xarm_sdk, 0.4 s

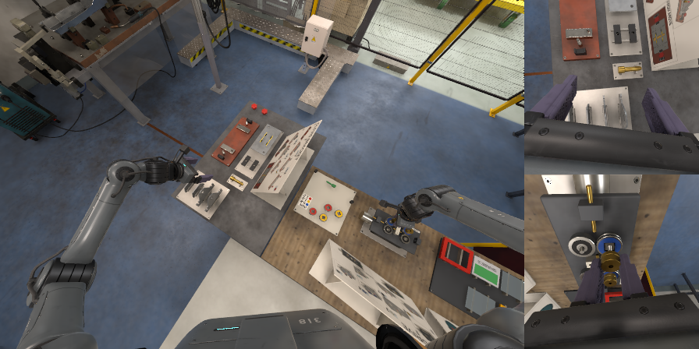R 258 -624 119, -15 -31 -94, 90 -44 0, 26. L 524 229 249, 37 -41 -84, -77 -64 -3, 94. Camera 216 -4 932, 36 -3 -93, -8 -100 0
right.set_servo_cartesian([257.9, -623.6, 118.5, 179.9, 19.8, 64.2])
right.set_gripper_position(234)
left.set_servo_cartesian([524.2, 229.1, 249.5, -177.8, -33.3, -51.6])
left.set_gripper_position(850)

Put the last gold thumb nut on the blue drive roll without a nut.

right.set_servo_cartesian([257.8, -624.7, 106.1, 179.9, 19.8, 64.1])
right.set_gripper_position(0)
